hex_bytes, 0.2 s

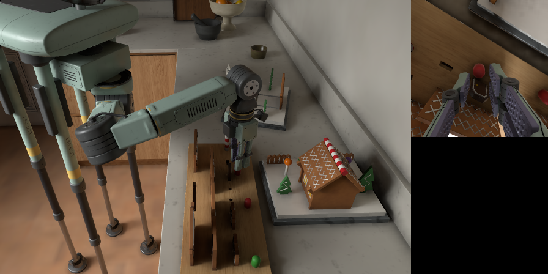R 94 608 729, 0 100 0, 50 0 -87, 26. Base. Camera 682, 0 59 81, 100 0 0

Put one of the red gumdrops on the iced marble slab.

7FF80083B800800800C77800800800
